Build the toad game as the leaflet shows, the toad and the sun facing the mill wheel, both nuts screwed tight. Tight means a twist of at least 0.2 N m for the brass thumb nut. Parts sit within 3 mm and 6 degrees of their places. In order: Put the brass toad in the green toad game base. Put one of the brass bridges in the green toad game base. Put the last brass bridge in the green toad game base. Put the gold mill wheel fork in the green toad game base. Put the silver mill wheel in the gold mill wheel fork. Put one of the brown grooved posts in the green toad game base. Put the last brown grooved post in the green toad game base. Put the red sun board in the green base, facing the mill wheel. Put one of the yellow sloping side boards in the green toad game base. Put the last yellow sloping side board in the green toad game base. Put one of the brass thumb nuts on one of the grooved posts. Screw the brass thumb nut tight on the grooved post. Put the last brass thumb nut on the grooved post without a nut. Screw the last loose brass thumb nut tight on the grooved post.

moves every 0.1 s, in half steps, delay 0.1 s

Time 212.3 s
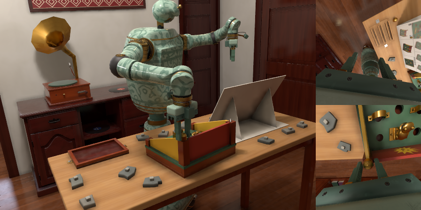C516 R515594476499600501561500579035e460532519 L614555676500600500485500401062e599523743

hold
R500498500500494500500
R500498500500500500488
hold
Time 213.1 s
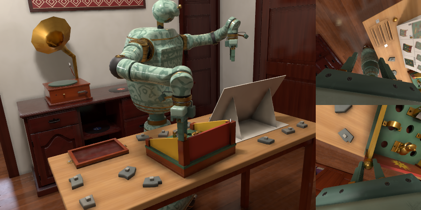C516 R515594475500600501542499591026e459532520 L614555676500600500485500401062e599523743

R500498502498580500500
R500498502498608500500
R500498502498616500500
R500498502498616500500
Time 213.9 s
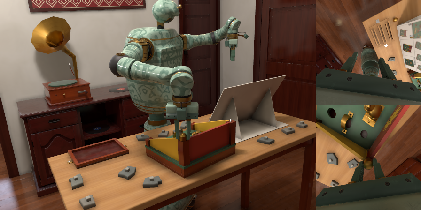C516 R515594475500600500589501454027e460530519 L614555676500600500485500401062e599523743

R498498500498616500500
R498498500500616502500
R498498502500614502500
R498498502498614500500
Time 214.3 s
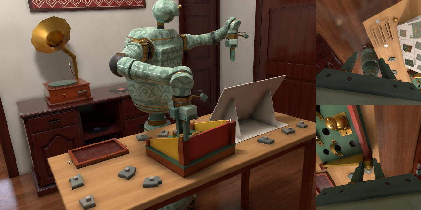C516 R516594475500600501535501407027e460530519 L614555676500600500485500401062e599523743

R498498502498616500500e502490498
R498498502498616500500
R498498502500616502500
R498498502500614502500
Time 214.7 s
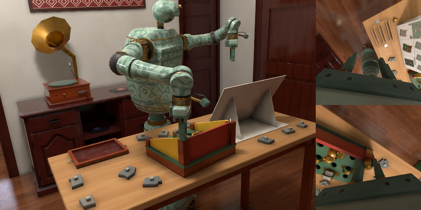C516 R515594475499600501454500411027e460528519 L614555676500600500485500401062e599523743

R498498502500610500500
R498498502498578500500
hold
R498498502500506500500
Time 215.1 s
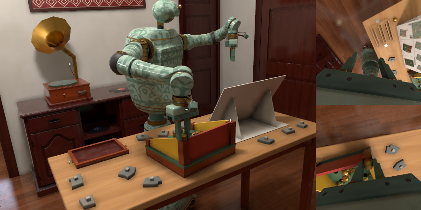C516 R515594475499600501414500448026e460528519 L614555676500600500485500401062e599523743

hold
R498498502500500500514
R498498502500500500508
R498498502500498500500
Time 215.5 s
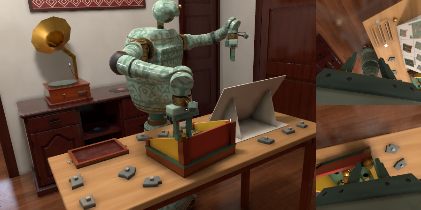C516 R515594475499600501414500449040e460528519 L614555676500600500485500401062e599523743

R500498500500476500500
R500500500502448500500
R500500500502432500504
R500498500500430500500
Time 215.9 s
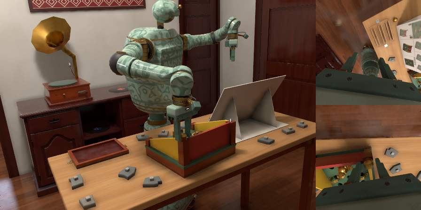C516 R515594475499600501434500425034e460529519 L614555676500600500485500401062e599523743

R498498500500452500500
R498498500500480500500
R500500500
hold
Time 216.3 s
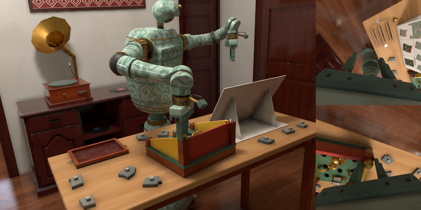C516 R515594475499600501452500412034e460529519 L614555676500600500485500401062e599523743

hold
hold
R498498500500500500483
hold
hold
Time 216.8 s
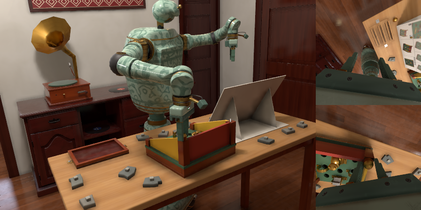C516 R515594475499600501451500413026e460529519 L614555676500600500485500401062e599523743

hold
R500498502500508500500
R500498502500528500500
R500498502500544500500e502490500
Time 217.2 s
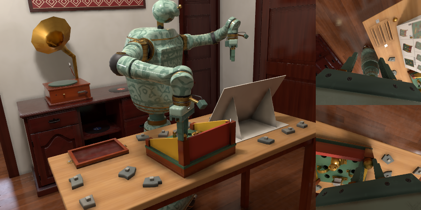C516 R515594475499600501444500417026e460529519 L614555676500600500485500401062e599523743

R500498502500550500500
R500498502500552500500
R500498502498552500500
R498498502498554500500
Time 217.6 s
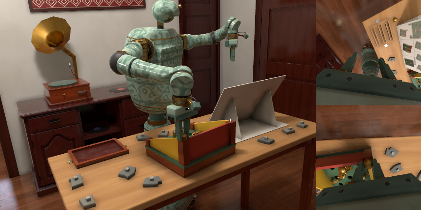C516 R515594475499600501415500447026e460528519 L614555676500600500485500401062e599523743

R498498500498554500500
R500498500500552500500
R500498500500552500500
R500498502498548500500
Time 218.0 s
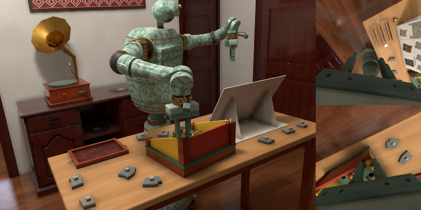C516 R515594475499600501402500478026e460527519 L614555676500600500485500401062e599523743

R500498502498534500500
R500498500500524500500
R500498500500496500500
hold
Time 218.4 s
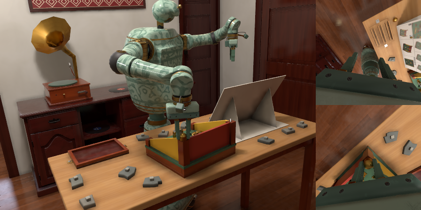C516 R515594475500600501400500493026e460527519 L614555676500600500485500401062e599523743

hold
hold
hold
R500498502500544500500
R500498502498590500500
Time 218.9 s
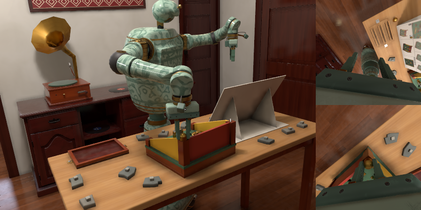C516 R515594475500600501400499500026e460527519 L614555676500600500485500401062e599523743

R500498500498612500500
R500498500498606500500
R498500500500568502500
R498500502500528502500
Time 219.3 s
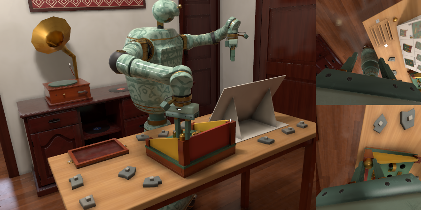C516 R515594475500600500422499563026e460527519 L614555676500600500485500401062e599523743

hold
hold
R498500500500502500519
hold
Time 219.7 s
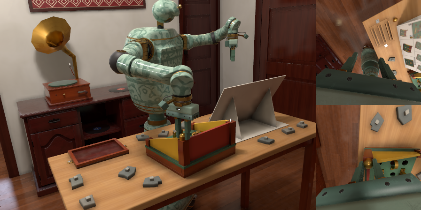C516 R515594475499600500424499565043e460527519 L614555676500600500485500401062e599523743

hold
hold
R500496500
R500480500
R500464500
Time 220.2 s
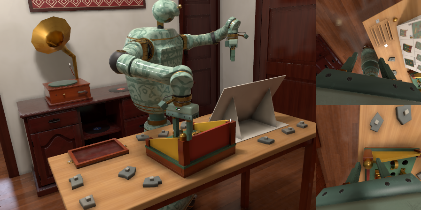C516 R515592475499600500424499565045e460527519 L614555676500600500485500401062e599523743

R500450500
R500446500500500500509
R500450500
R500460500500500498500
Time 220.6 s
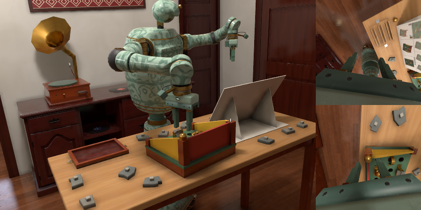C516 R515582475500600500424500565054e459524519 L614555676500600500485500401062e599523743

R498478500
R498492500
hold
hold
hold
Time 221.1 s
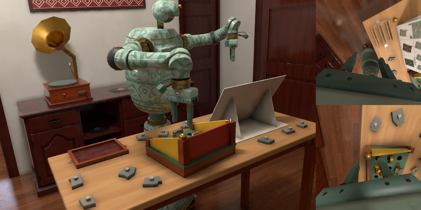C516 R515580475500600500424500565054e458523519 L614555676500600500485500401062e599523743

hold
B501502500
B504507500
B509515500
B514523500
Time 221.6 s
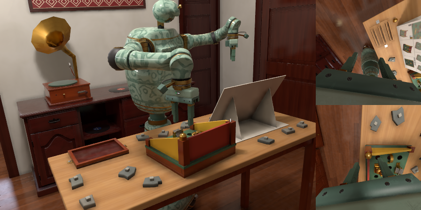C516 R518580477501600500424500565054e461523521 L616555677500600500485500401062e602523745

B518531500
B522537500
B524541499
B526545499
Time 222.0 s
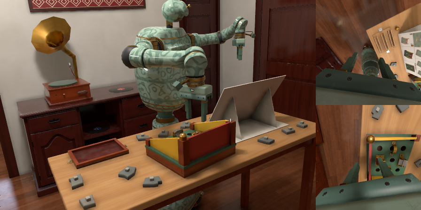C516 R533580485501600500424500565054e476523529 L632555686500600500484500401062e617523753

B528547500
B528547500
B527547500
B525543500
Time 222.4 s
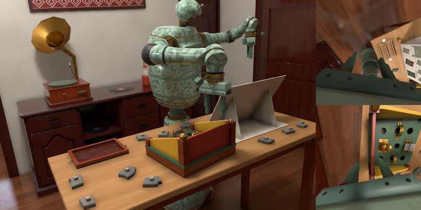C516 R553580496500600500424500565054e496523540 L652556697500600500484500401062e637523764

R498498500 B524539500
B520534500
B516527500
B511519500
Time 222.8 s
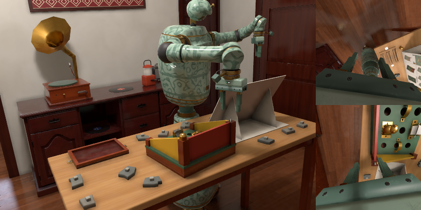C516 R568580505500600500424500565054e511523548 L667556705500600500484500401062e652523772

R494500499500500500500 B507511500
hold
hold
hold
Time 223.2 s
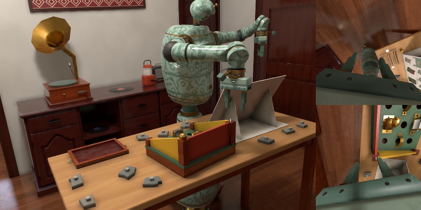C516 R571580506500600500424500565054e514523550 L670555706500600500484500401062e655523774

hold
hold
hold
hold
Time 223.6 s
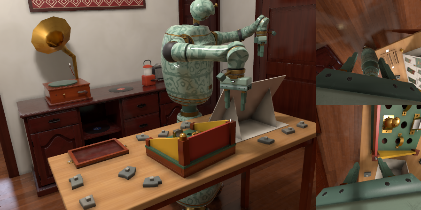C516 R571580506500600500424500565054e514523550 L670555706500600500484500401062e655523774

R503476503
R513454511500498500500
R539454528500492500500
R564466545500488500500
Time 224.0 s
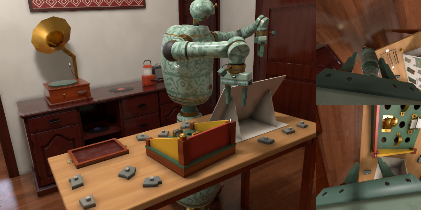C516 R574573509500600500423500564054e515522550 L669555706500600500484500401062e655523774

R581478558500484500500
R588484564500482500500
R591486568500482500500
R591486568500482500500
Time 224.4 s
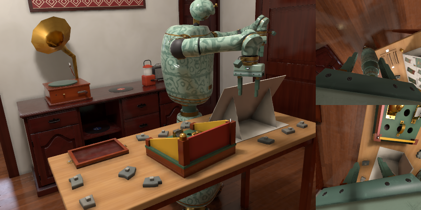C516 R595569523500600500415500552054e526520549 L669555706500600500484500401062e655523774

R591486568500482500500
R592486569502482500500
R588486572502482500500
R585486575500480498500
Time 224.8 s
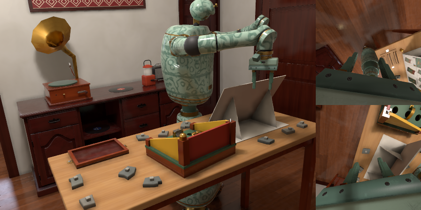C516 R612566536499600500409499542054e542518550 L670555706500600500484500401062e655523774

R580486580500480498500
R575486588500480500500
R570486591500482500500
R564486594502482498500
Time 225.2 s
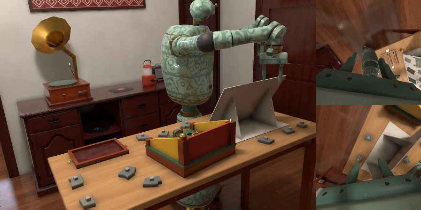C516 R630563556500600500404500527054e557515555 L670555706500600500484500401062e655523774

R557486598502480498500
R550484602500480500500
R544484605500480500500
R539486608500482500500
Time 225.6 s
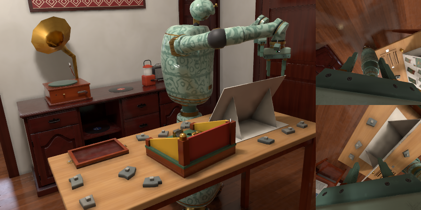C516 R640560577500600500401500513054e569512562 L670555706500600500484500401062e655523774

R533486609502482500500
R527486611502482498500
R523486612502482498500
R519486613500482500500
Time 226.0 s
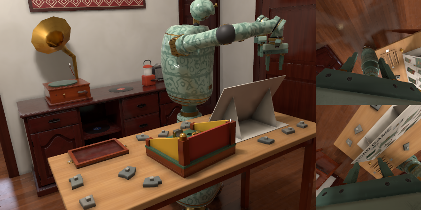C516 R646558598500600500400500502054e579509570 L669555706500600500484500401062e655523774

R519486613500480500500
R519490613502482500500
R520506606502484500500e551508560
R518528598500484500500
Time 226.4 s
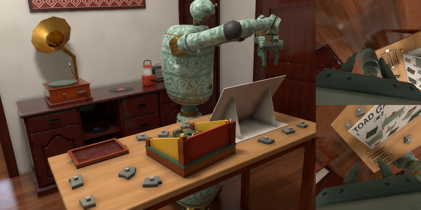C516 R651557623500600500401499487054e590507583 L669555706500600500484500401062e655523774

R512562573500488500500
R507590548502492498500
R503608522
R499612506
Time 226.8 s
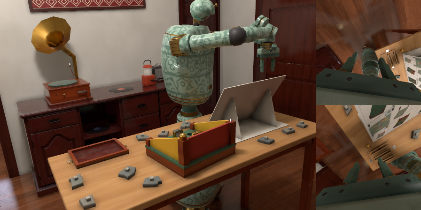C516 R653577632500600500402500482054e595517589 L669555706500600500484500401062e655523774

R498614498
R500614498
R500614498e497582507
R498616498
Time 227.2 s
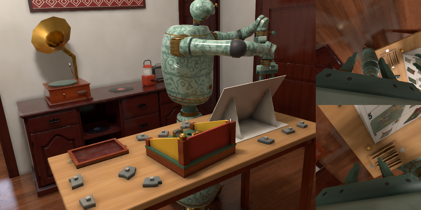C516 R653598632500600500402500482054e596533590 L670555706500600500484500401062e655523774

R498608498
R498596498
R499574496
R499552496
